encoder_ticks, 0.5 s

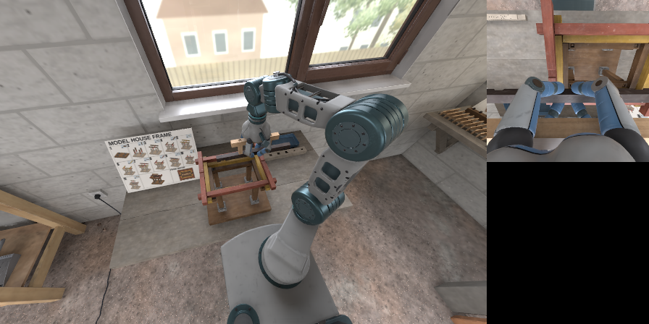R joints 49 -71 -5 113 1 72 -23, 444 -15 324, 0 0 -100, 71 70 0, 25, tips 0 -22 157, 22 0 157, 0 22 157, -22 0 156. Torso joints 582. Base. Head -14 52. Camera 13 144 827, 60 -15 -78, -25 -97 0
2607,1238,1991,3328,2054,2872,1787,25,0,-22,157,22,0,157,0,22,157,-22,0,156,582,0,0,2048,1884,2636

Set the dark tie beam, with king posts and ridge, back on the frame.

2522,1188,1981,3347,2052,2865,1924,10,0,-14,154,9,0,151,2,9,151,-9,0,150,582,0,0,2048,1883,2636
